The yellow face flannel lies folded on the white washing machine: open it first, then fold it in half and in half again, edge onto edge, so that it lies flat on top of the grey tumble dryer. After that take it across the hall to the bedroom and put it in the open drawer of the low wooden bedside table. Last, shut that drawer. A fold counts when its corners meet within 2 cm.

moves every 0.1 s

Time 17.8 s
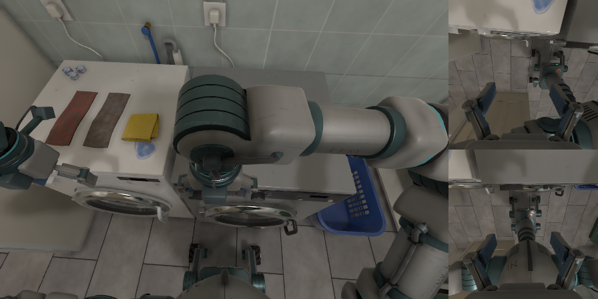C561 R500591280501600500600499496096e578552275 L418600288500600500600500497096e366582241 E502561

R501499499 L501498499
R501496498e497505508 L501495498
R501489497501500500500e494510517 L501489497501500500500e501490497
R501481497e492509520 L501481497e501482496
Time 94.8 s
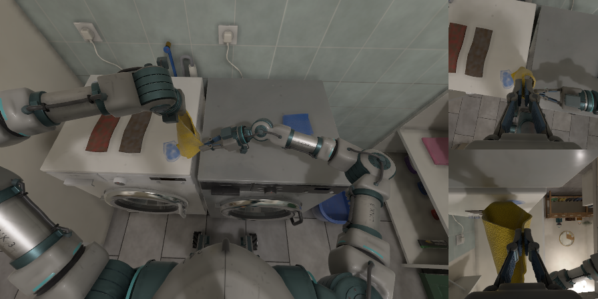C561 R484652339410543495505500400003e604624304 L467611347495587550599500510004e399560284 E502561

hold
hold
hold
R509493497500500495500 L505499496497494496500
R518487495500501490500 L509499493493488492500
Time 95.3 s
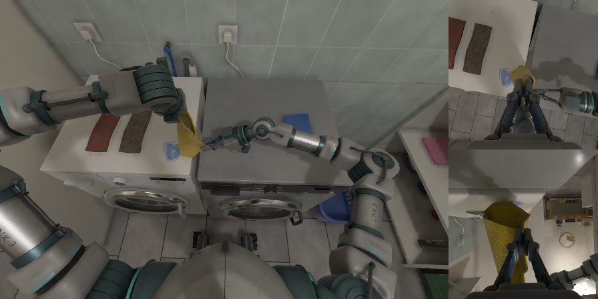C561 R487650339412548496505499400003e605622304 L469611346496588547599496516004e400560285 E502561

R522483494500501488500 L512499491491486491500e511497506
R522484493500500488500e507467496 L512500491491487491500e510498505
R521485494500500488500 L512500492491487490500
R521485495500501488500 L511499492491486490500
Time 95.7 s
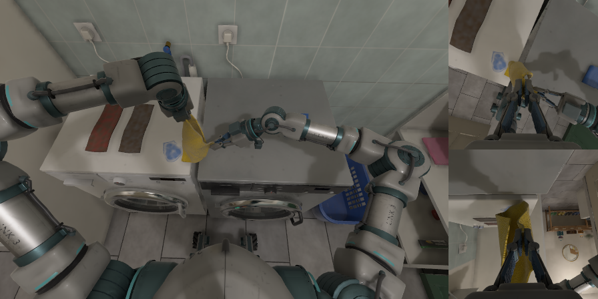C561 R496644337422562497503499400003e609608301 L473611343500594534592487536004e403559286 E502561

R520485494500500488500 L511499492491486490500
R521484494500500488500 L511499492491486490500
R521485494500501487500 L511500492491487490500
R521485494500501487500 L511500492492487491500
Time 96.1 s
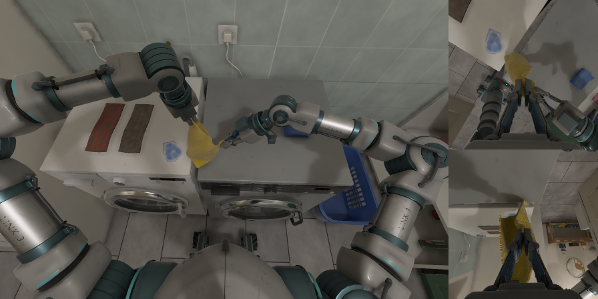C561 R505638335434575498502499400003e611597298 L478612340508597522581481556004e404560288 E502561

R520485494500500488500 L511500492492486491500
R520484494500500488500 L511499492491486490500
R521484494500501488500 L511499492491487490500e500503503
R521485494500501488500 L510499492491487490500e500502502
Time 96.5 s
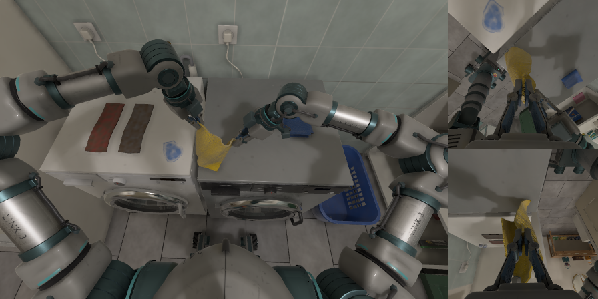C561 R514632333448585499500499400003e612589294 L483612337518598512565479573004e404561289 E502561

R521485494499501488500 L511499492491486490500
R520485495499501488500 L511499492491486490500
R520485495500500488500e496481494 L511499492492487490500
R520485495500500488500e496482494 L510499492492487490500
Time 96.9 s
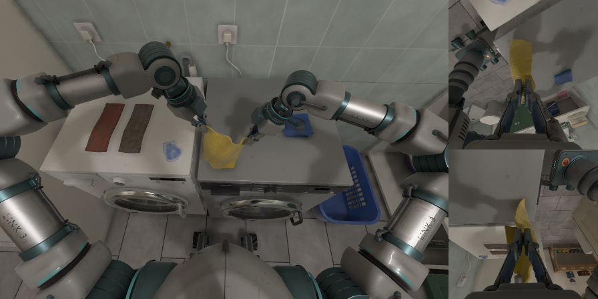C561 R523626331463593499500499400003e612582291 L488612334531595504546481587004e403562290 E502561

R521484494500501488500 L511499492491487490500
R521484494500501487500 L511499492491487490500
R521484495500501487500 L511499493491486491500
R521485494500501488500 L510499492491486491500
